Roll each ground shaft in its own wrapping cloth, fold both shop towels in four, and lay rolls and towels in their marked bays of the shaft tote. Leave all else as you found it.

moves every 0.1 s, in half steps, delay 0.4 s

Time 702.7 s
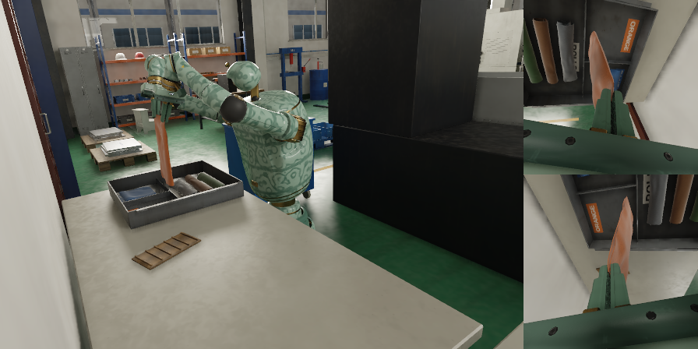C519 R386551600496591459578529556003e386541683 L401551577465593508417473452003e473539539

hold
hold
hold
hold
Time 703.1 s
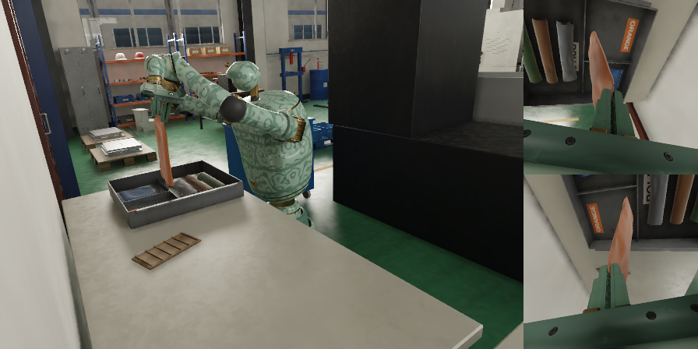C519 R386551600496591459578529556003e386541683 L401551577465593508417473452003e473539540

hold
hold
hold
hold
R503506497 L505504496
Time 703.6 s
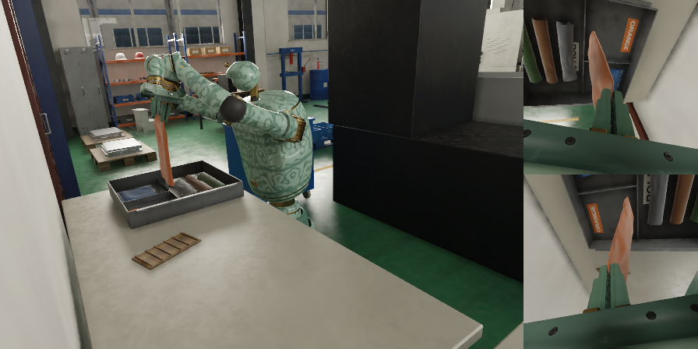C519 R386551600496591459578529556003e386541683 L401551577465593508417473452003e473539539

R507514491501500497500 L509512490501500497500
R509524484503500497500 L511520483503500497500
R510530481505500496500 L511526479502500495500
R508536482505500496500 L510532477502500495500
R506538483505500496500 L509536479504500494500
R504538488505502496500 L505538485504500494500
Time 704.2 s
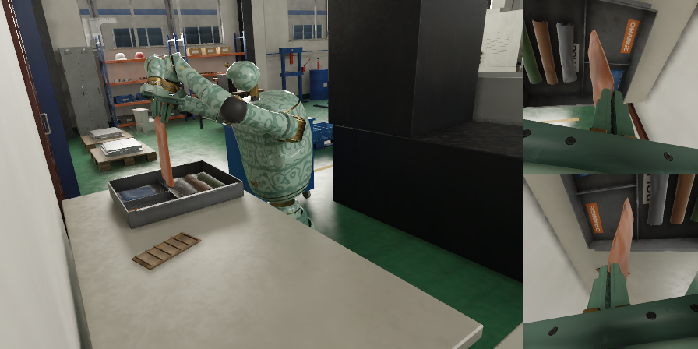C519 R386553599497591459578528556003e385542682 L402553577465593508417473452003e473539538

R499540492505502496500 L501538491502500495500
R496542495504500499500 L498540494
R495544498503500501500 L496542495499500498500
R492544497503502503500 L493542494
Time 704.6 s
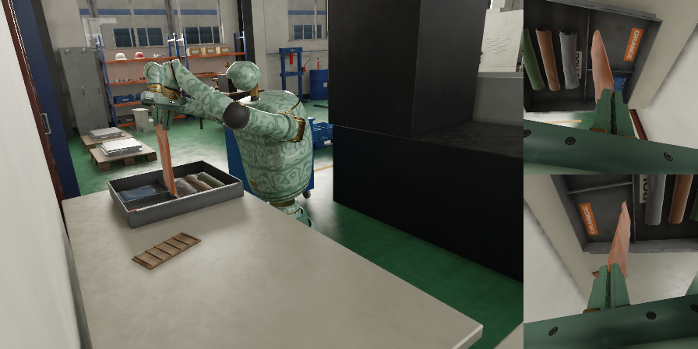C519 R388560595499593462579524557003e385546678 L403559572469594510416477451003e475544534

R492542497 L492542495
R488536492501500504500 L488538492496500501500
R483532489500500506500 L483532489495500504500
R475528486498500507500 L478528487493500505500
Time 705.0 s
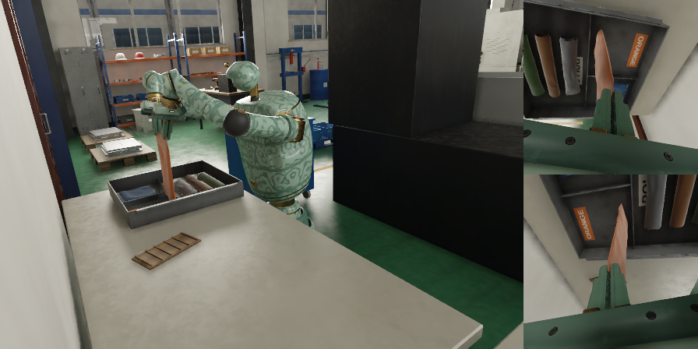C519 R387569594500594465579521557003e384551677 L403568570471595511415480451003e475550532

R472526483497500508500 L474526482494500507500
R467524481497500508500 L469526480494498507500
R465524477497502508500 L467526476496498506500
R465524477497502508500 L467524476494500507500
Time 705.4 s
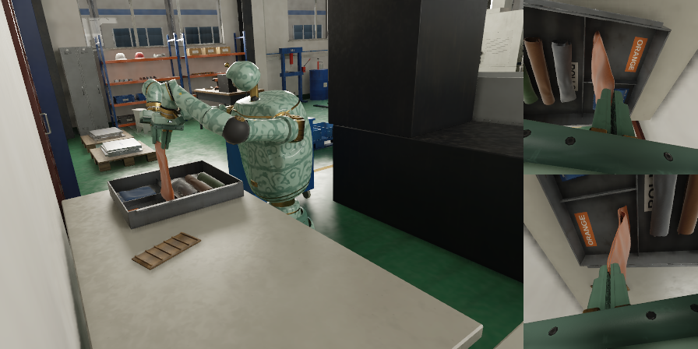C519 R384577592498594466579523557003e383555677 L400576568470595510415478452003e474556531

R466524479497500510500 L468524478494500507500e487532509
R469524482498500507500 L468524478494500507500
R469524482498502507500 L468524478496500506500
R469524480497502508500 L468524478496498506500
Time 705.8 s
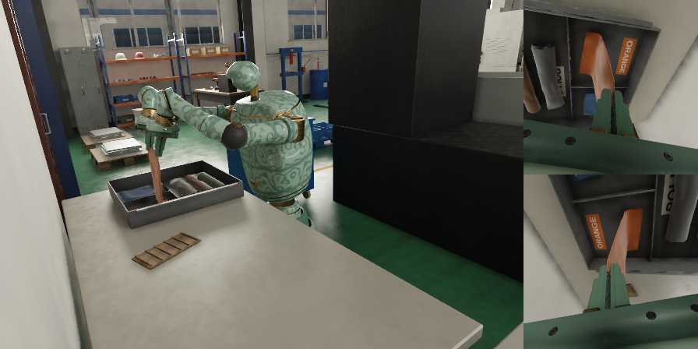C519 R377583588493593464578527556003e383558675 L393582564466594506416473452003e472561532

R471524479497500508500 L471524479494498507500
R469524482497500508500 L471524481
R467524481497502508500 L469524482495500504500
R469524480498502507500 L469524480494500507500
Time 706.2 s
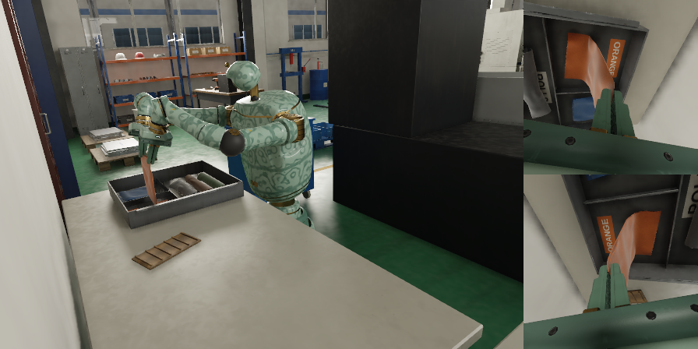C519 R370589583488592463577532555003e383561672 L386588560463593503417468453003e469567534

R471524479498500507500 L468522478494498507500
R469522480497500508500 L468522478496498506500
R466522479497500508500 L466522479496500506500
R464524478 L465522477496500506500
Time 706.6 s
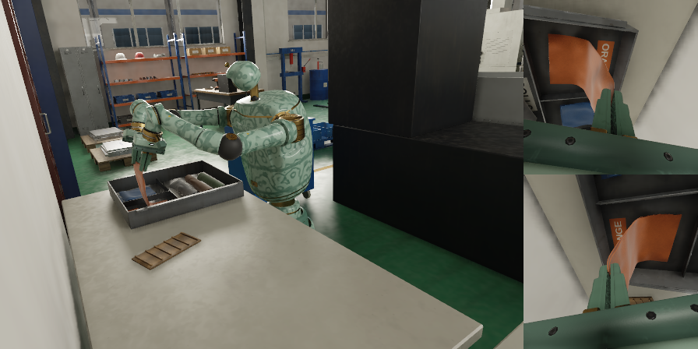C519 R363594579484591461575537554003e384564669 L380593556460592500419465454003e467571537

R463524476498502505500 L462522474495498504500
R463524476498502505500 L463524476495498504500
R466524479498500507500 L465524477495500504500
R473524480498500507500 L473524480496500506500
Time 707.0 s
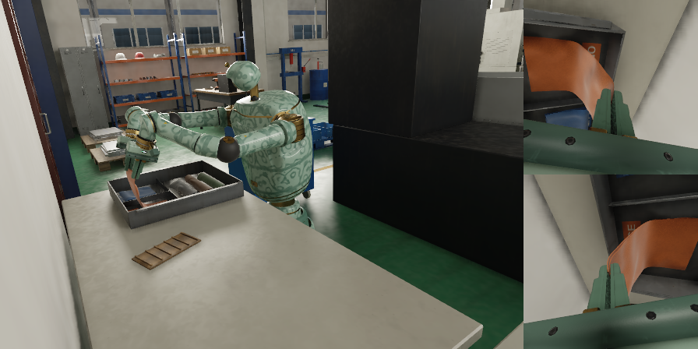C519 R357599574480589460574541554003e385567665 L372598551457590497420460455003e464574540

R480526486498502505500 L480524486496498506500
R489530494498502505500 L489528494
R498532501500502504500 L498530501496500501500
R508532505 L508532503
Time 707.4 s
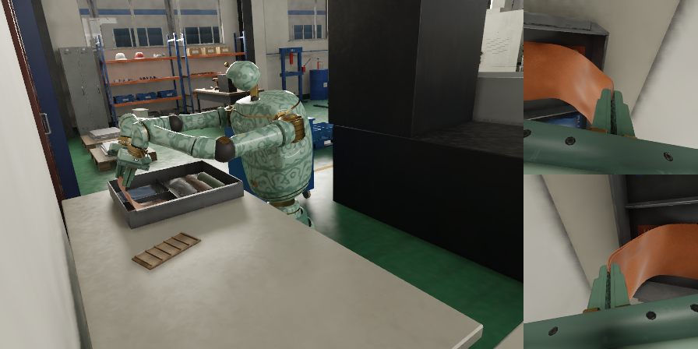C519 R349605569477588459573544553003e388569659 L365604546455589494421457456003e460574545

R514528508503502501500 L513528506
R514522508 L513522506
R511514506 L511516506
R507508506 L507508506
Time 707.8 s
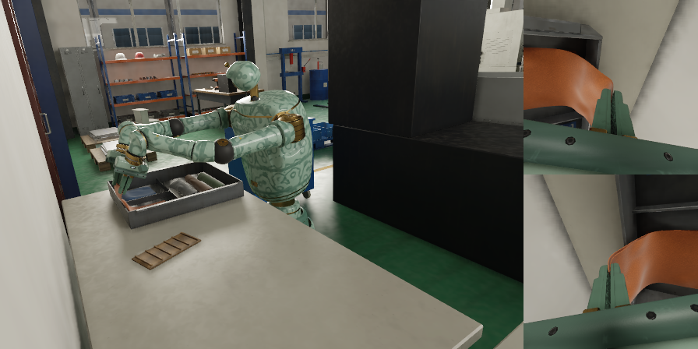C519 R346611568473587458572547552003e389573657 L362610544453588492422454456003e459577547

hold
hold
R500498500501500502500
hold
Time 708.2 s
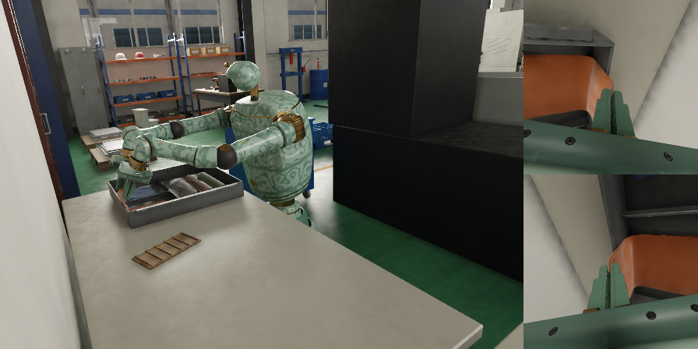C519 R348616569472587460572547552003e388576659 L364616545453588492423454457003e462581545

hold
R508500505502500499500 L508498503
R514500509 L514500509501498497500
R523500515503500497500 L522502513502498495500
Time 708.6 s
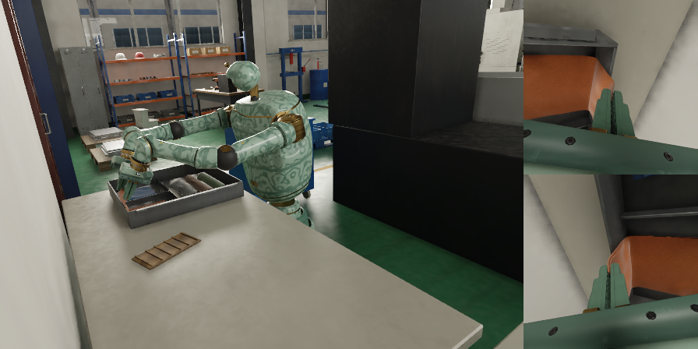C519 R348617569472587460572547552003e388576659 L364616546453588492422454457003e462582545

R526502518504502494500 L526502518502500495500
R531504520507502495500 L529504521502500495500
R534504521507502495500 L532506522504500494500
R535504523506500493500 L533508524506500493500
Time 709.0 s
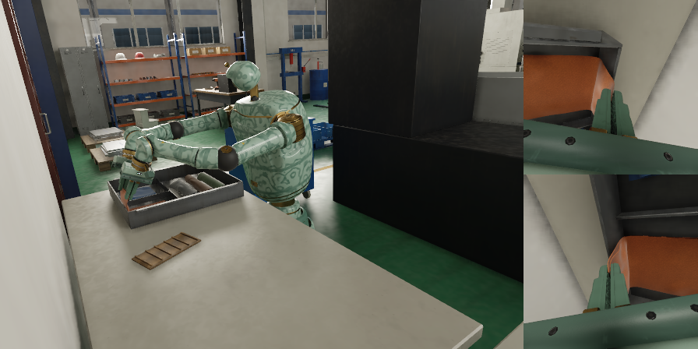C519 R350617570472588461572546552003e387576660 L366616547454588492422455456003e463582544

R535506523506500493500 L533508524506500493500
R534510521506500493500 L532508522504500494500
R534510521506500493500 L532510522503500492500
R532512522506500493500 L531514520503500492500
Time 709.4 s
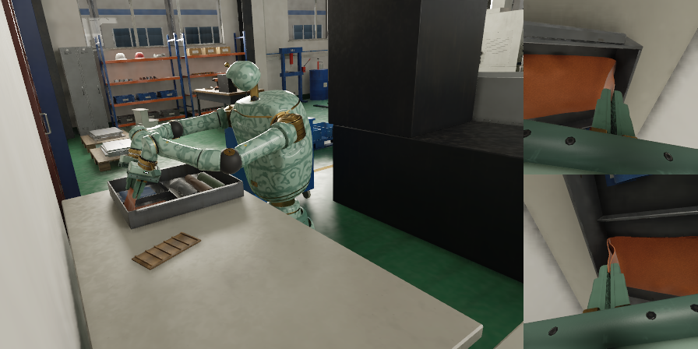C519 R357618574475590464574541553003e386576664 L372617551457590494421459455003e465584541

R531512520506500493500 L530514523504500494500
R529514519504500494500 L529514519504500494500
R523512515502500495500 L525510516504500494500
R518510512503500497500 L518508512
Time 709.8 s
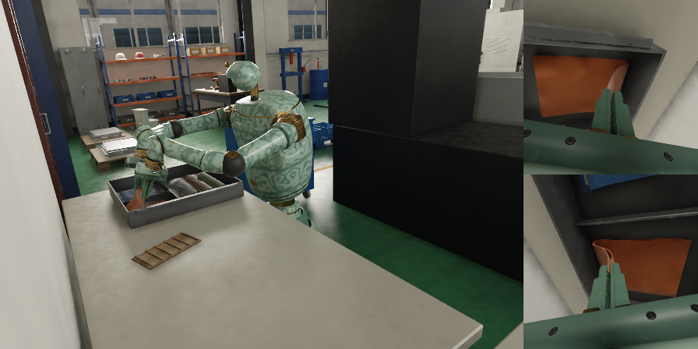C519 R364620579479592468576536554003e385577667 L379620555461592497419464453003e468586538

R514506509503500497500 L512506508501500497500
L508504503501500497500
hold
hold
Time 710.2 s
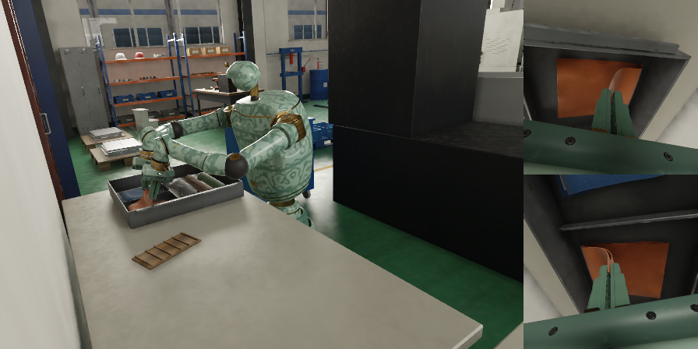C519 R369623582483594470577531555003e384578670 L384623559465594499418468452003e471588536

hold
hold
R505500502 L505500502500502500500
R510504503 L508502503
R515508505501502502500 L512506504501502502500
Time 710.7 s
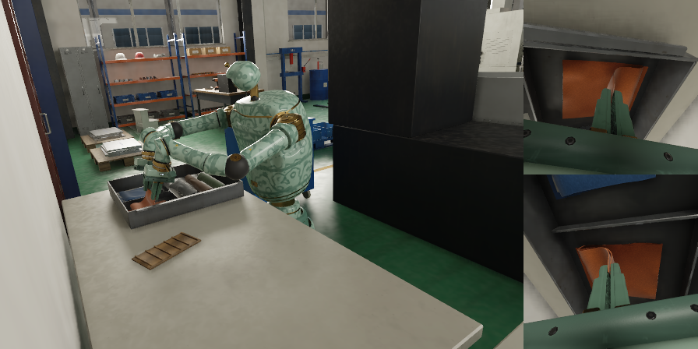C519 R370624583484595472578530555003e384578671 L385623560466594500418470452003e471588536

R517510506 L517508506503502501500
R518510508502502499500 L519510505503504501500
R518512508502502499500 L517512506
R518514508 L517514506502504499500
R518514508501502502500 L518514508
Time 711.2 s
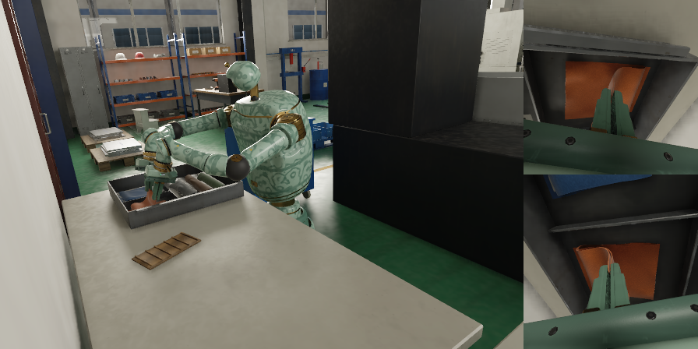C519 R372625583483594472578530555003e384579671 L387624560465594500417470453003e472589535

R518514508501504502500 L516514507503502501500
R518516508 L516514507501504502500
R517518506502502499500 L515516505
R515518505502502499500 L513516506500502500500
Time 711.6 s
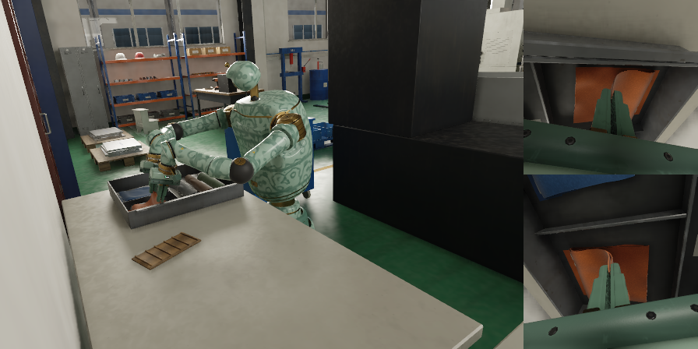C519 R375628585483595473578530554003e384580672 L390627561465594502416470455003e476592533

R513516506 L510516505503502501500
R511514506500502500500 L510514505
R508510505 L508512503
R506506504 L505508502500502500500
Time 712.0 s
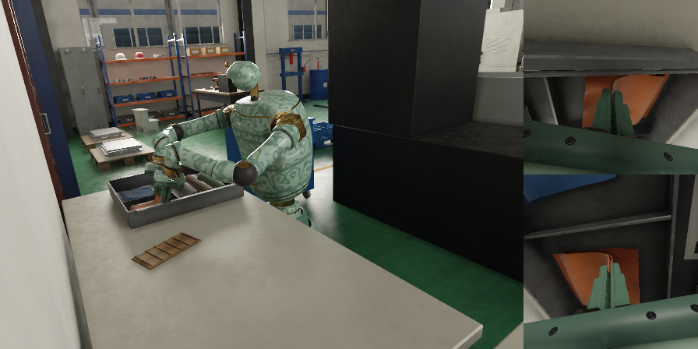C519 R379631586481595474579530553003e384582673 L393630562464593504415470456003e478594532

hold
L503500501
hold
hold
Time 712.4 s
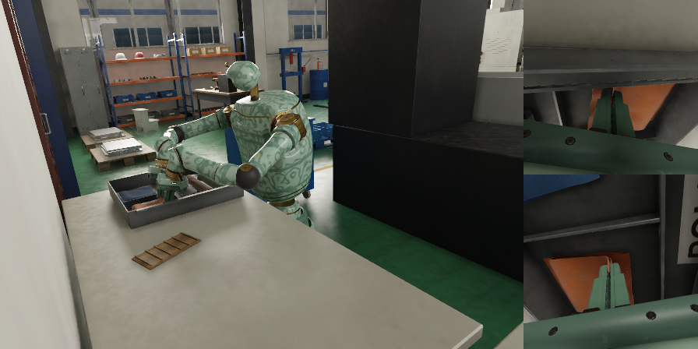C519 R381634587481595474580530552003e384584673 L395633563464593505415470457003e481597531

R500500500500500500516 L500498500500500500516
hold
hold
R503498501
hold
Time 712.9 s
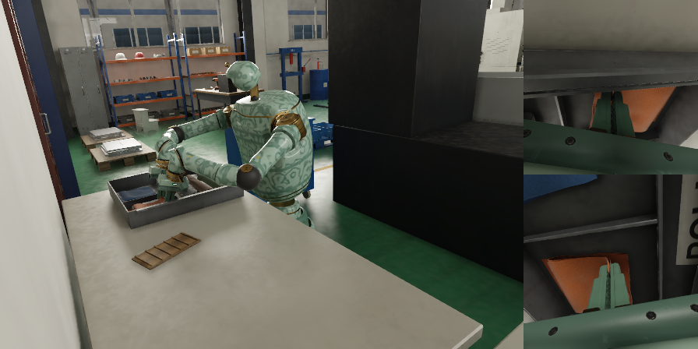C519 R381635587481595474580530552003e384585674 L395634563464593506415470458003e481597531

hold
L503498501
R505494502 L505494502
R509490507 L510490505
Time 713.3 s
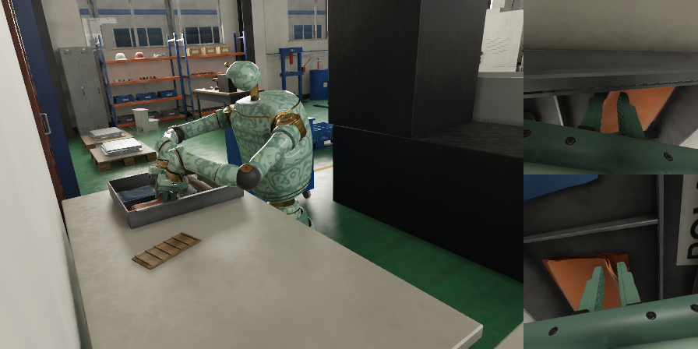C519 R381635587481595474580530552019e384585674 L395634563464593506415470458019e481597531

R514484509 L514484509
R517480511 L517480511
R517474511 L515474511
R514468509 L512468508
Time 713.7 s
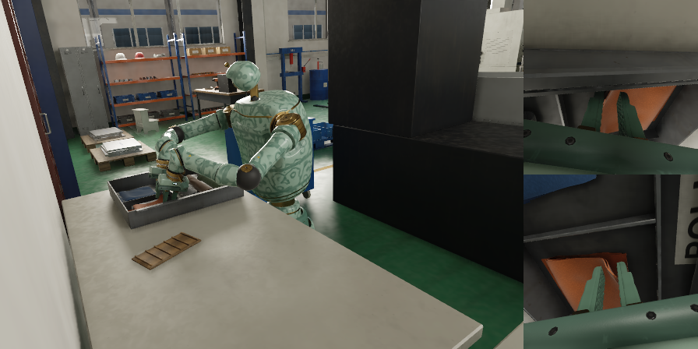C519 R382634588481595474580530552019e384585674 L396633564464593506415470457019e481597531

R508464505 L508464505
R505464502 L506464504
R503464501 L503464503
R503464501 L503464501
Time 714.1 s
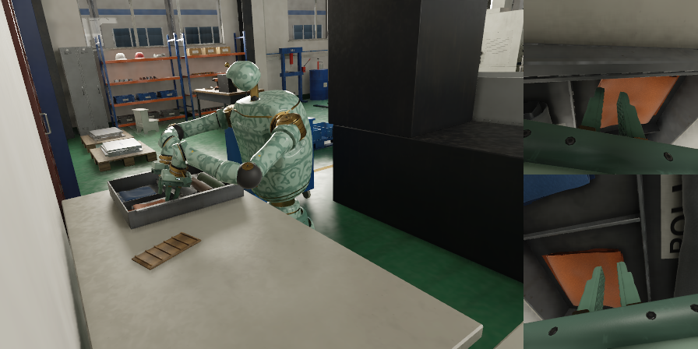C519 R385630590481595474580530552019e383583675 L399629566464593506415469458019e482595530

R503464501 L502462499
R500464500 L501464497
R498462501 L501464497
R497464503 L500464496
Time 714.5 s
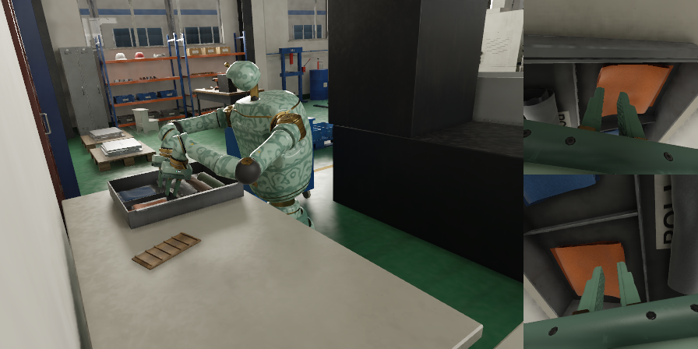C519 R386622590481595474580530552019e383578675 L400622566464593506415470458019e481590528

R495464504 L502464493
R491464505 L501464491
R489464504 L500464489
R490466506 L500464489
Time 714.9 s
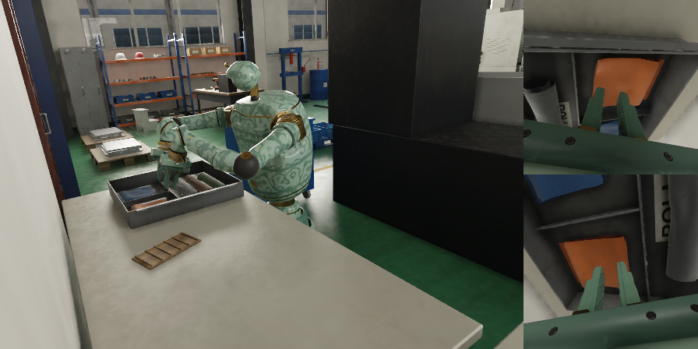C519 R385615590481595474580530552019e382574675 L400614566464593506415470458019e480585527

R491468505 L500468489
R493472503 L499472492
R492480501 L500480494
R494486502 L500486494
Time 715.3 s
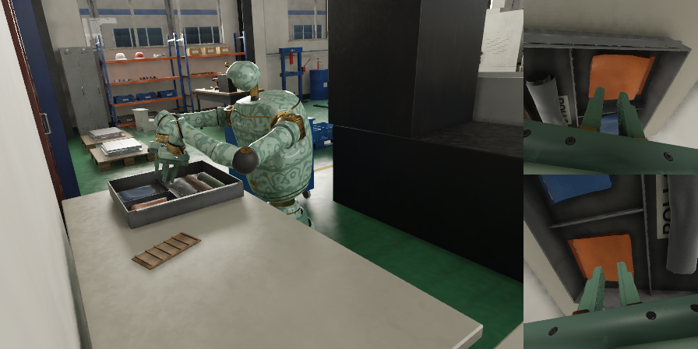C519 R383608591481595474580530552019e382569675 L400607563464593506415470458019e480580527

hold
L500496500
hold
hold
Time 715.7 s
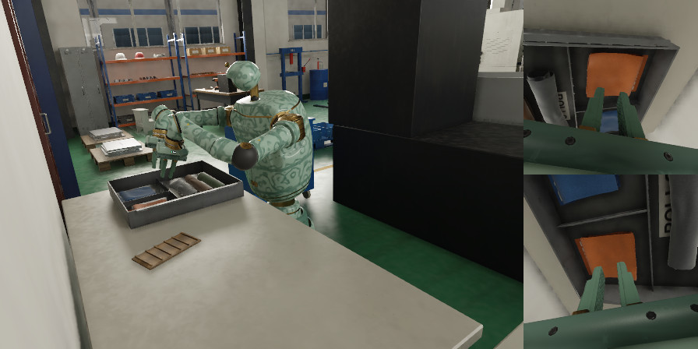C519 R382603592481595474580530552019e382566676 L400602562464593506415470458019e480577526

R502490510498500501540 L509492501500500500540
R503480520498500501540 L519482499500500500540
R505470530498500501535 L530470499500498500531
R506464538497500499500 L536464499500496500500
R506458545 L540458499
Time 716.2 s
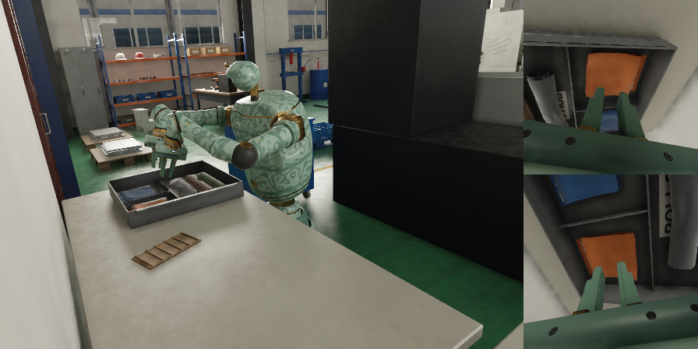C519 R381602592481595474580530552019e382566676 L399601561464593506415470458019e480576526

R506454549497498499500 L542454499499496498500
R506452549497498499500 L544452498499496498500
R507454551497498497500 L546454497499496498500
R504454550 L547454499500496500500
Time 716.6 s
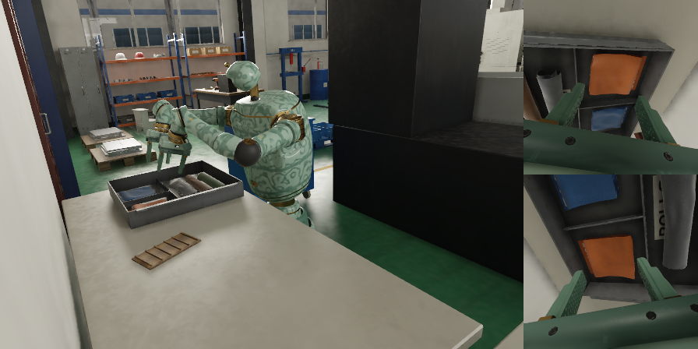C519 R382597598481594473580531551070e381563682 L405596561464593505415470456070e483572524

R505454552499498498500 L545454500500496500500
R507452551497498499500 L545454500499496498500
R506454549 L544454498499496498500
R506454549497500499500 L544454498499496498500
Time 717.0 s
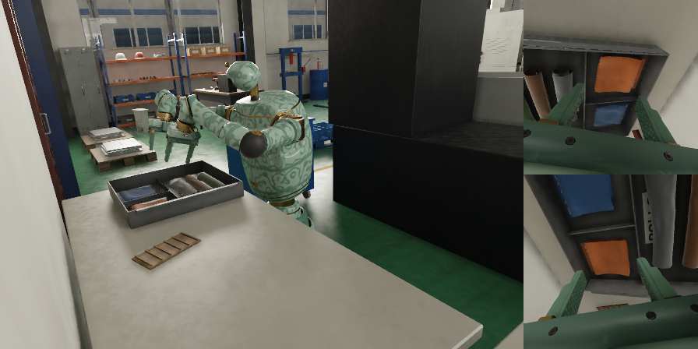C519 R383588608482594470580532552070e381559692 L414587560464593504416470454070e489565520

R506454549497500497500 L542454499500496500500
R506458545 L539458500500496500500
R506464538499498498500 L532464500
R504474528 L525472499499498498500
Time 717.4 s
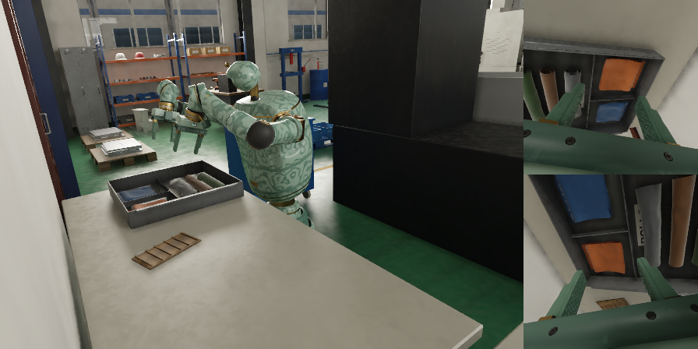C519 R384578618483593468579532552070e382556701 L423577560464593502418469452070e496557518

R503480520 L519482499
R502488510 L511490500
R501496504499500498500
R500500500
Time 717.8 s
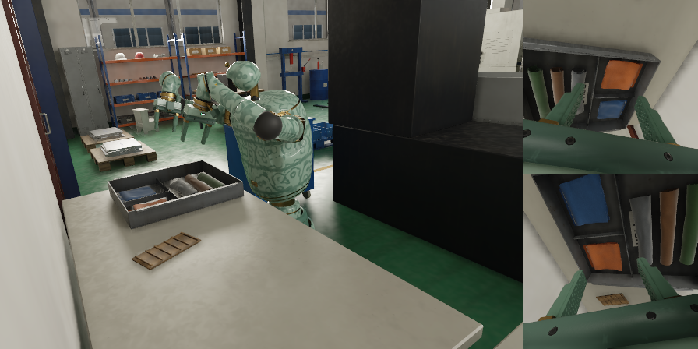C519 R386569628485593466579532552070e384552709 L431569560464593501419469450070e502550518

hold
hold
hold
hold
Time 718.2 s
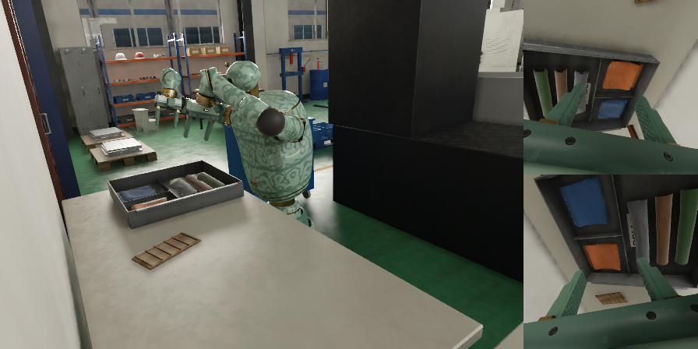C519 R386567630485593466579532552070e385551711 L433566560464593501419470449070e503548518

hold
hold
hold
hold
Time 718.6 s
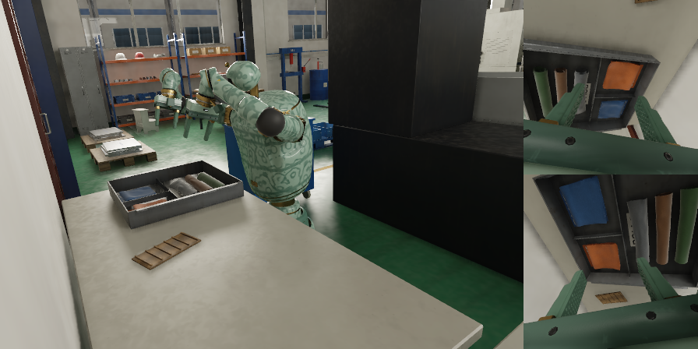C519 R386567630486593466579531552070e385552711 L433566560464593501419470449070e503548518

hold
hold
hold
hold
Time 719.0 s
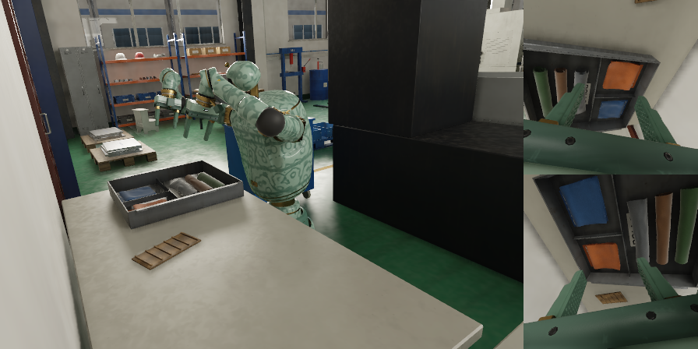C519 R386567630486593466579531552070e385552711 L433566560464593501419470449070e503548518

done
